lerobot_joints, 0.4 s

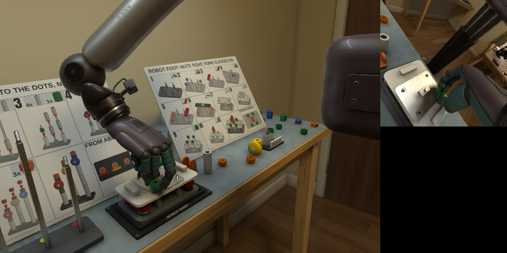R joints 2 77 44 80 139 -81 27, 431 163 76, 0 0 -100, -90 -44 0, 12, tips 16 34 123, 25 62 125, 6 60 125, -9 40 61, -21 40 54. Torso joints 866. Base. Camera 52 398 329, 71 -63 -31, -68 -73 -6
{"j1.pos": 1.6, "j2.pos": 76.7, "j3.pos": 43.7, "j4.pos": 79.8, "j5.pos": 138.8, "j6.pos": -81.3, "j7.pos": 27.0, "grip.pos": 13, "thumb_x.pos": 16.5, "thumb_y.pos": 33.5, "thumb_z.pos": 123.3, "index_x.pos": 24.6, "index_y.pos": 61.7, "index_z.pos": 124.6, "middle_x.pos": 5.8, "middle_y.pos": 60.3, "middle_z.pos": 124.6, "ring_x.pos": -9.4, "ring_y.pos": 40.1, "ring_z.pos": 60.5, "little_x.pos": -21.0, "little_y.pos": 39.8, "little_z.pos": 54.5, "t1.pos": 866.2, "forward.pos": 0.0, "left.pos": 0.0, "turn_left.pos": 0.0}

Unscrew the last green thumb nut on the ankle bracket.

{"j1.pos": -6.5, "j2.pos": 72.1, "j3.pos": 41.5, "j4.pos": 92.8, "j5.pos": 112.6, "j6.pos": -80.3, "j7.pos": -0.7, "grip.pos": 0, "thumb_x.pos": 15.4, "thumb_y.pos": 50.8, "thumb_z.pos": 116.9, "index_x.pos": 22.5, "index_y.pos": 53.0, "index_z.pos": 122.0, "middle_x.pos": 5.2, "middle_y.pos": 51.7, "middle_z.pos": 120.7, "ring_x.pos": -9.8, "ring_y.pos": 41.1, "ring_z.pos": 56.8, "little_x.pos": -21.2, "little_y.pos": 40.8, "little_z.pos": 51.8, "t1.pos": 866.1, "forward.pos": -0.1, "left.pos": 0.0, "turn_left.pos": 0.0}
